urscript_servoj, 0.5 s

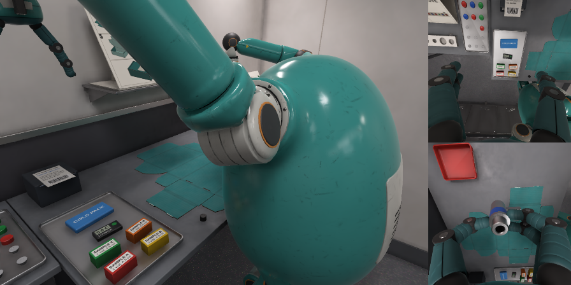R joints 71 80 -44 106 -82 104 44, 416 -340 212, -1 -2 -100, -100 0 1, 24, tips 0 -23 129, 12 18 131, -12 18 132. L joints -14 145 28 79 -39 95 -78, 397 379 397, 0 0 -100, 0 -100 0, 126, tips 0 75 145, 12 -74 147, -12 -74 147. Torso joints 487. Base. Camera -197 552 461, 57 -73 -38, -78 -62 0
servoj([1.2416, 1.4037, -0.7709, 1.8546, -1.4292, 1.8227, 0.7593]) # right
rq_move(207) # right
set_thumb([0.000, -0.023, 0.129]) # right
set_index([0.012, 0.018, 0.131]) # right
set_middle([-0.012, 0.018, 0.132]) # right
servoj([-0.2379, 2.5340, 0.4814, 1.3842, -0.6789, 1.6541, -1.3651]) # left
rq_move(0) # left
set_thumb([0.000, 0.075, 0.145]) # left
set_index([0.012, -0.074, 0.147]) # left
set_middle([-0.012, -0.074, 0.147]) # left
set_torso([0.487])
set_base([0.000, 0.000, 0.0000])

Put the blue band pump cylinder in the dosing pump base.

servoj([1.2421, 1.4054, -0.7694, 1.8556, -1.4270, 1.8242, 0.7593]) # right
rq_move(237) # right
set_thumb([0.000, -0.009, 0.123]) # right
set_index([0.012, 0.007, 0.126]) # right
set_middle([-0.012, 0.005, 0.125]) # right
servoj([-0.2360, 2.5335, 0.4809, 1.3872, -0.6797, 1.6537, -1.3634]) # left
set_base([-0.017, -0.049, 0.0000])
